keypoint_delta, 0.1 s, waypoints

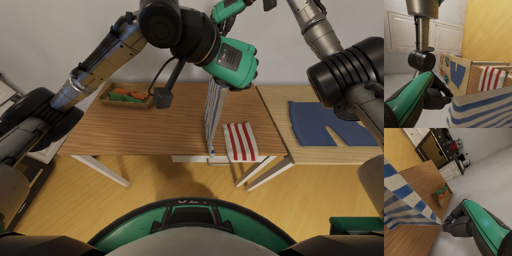R 101 191 566, 0 93 36, -100 0 -1, 0, tips 13 40 126, 16 53 126, 6 45 63, -10 43 56, -22 42 51. L 102 197 281, 25 75 61, -92 0 39, 0, tips 9 -44 124, 18 -48 125, 6 -45 63, -10 -43 56, -22 -42 51. Base. Head 0 52. Camera 1437, 0 80 60, 100 0 0

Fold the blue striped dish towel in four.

R483519501505500499496500499t504523492i504478490m500500500r499498501l501499500 L484517502498505494498505494t508482493i501516492m500500500r500500500l500500500 B500500500 E505497
